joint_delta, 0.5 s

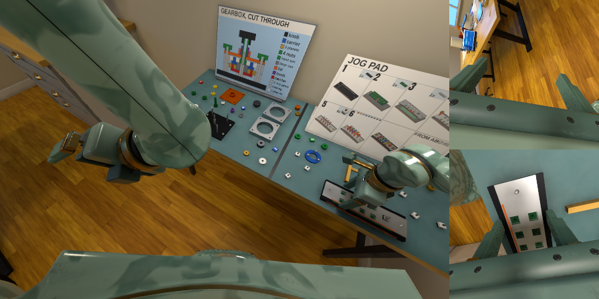R joints 60 84 -80 124 -133 78 -38, 343 -377 805, 2 4 -100, 87 -50 0, 68. L joints 152 0 -134 138 157 -105 139, 291 242 1047, 3 85 -53, 20 -52 -83, 110. Torso joints 287. Base. Camera 158 3 1311, 56 3 -83, 5 -100 0

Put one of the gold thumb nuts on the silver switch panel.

R507508507508507513492466 B500500500
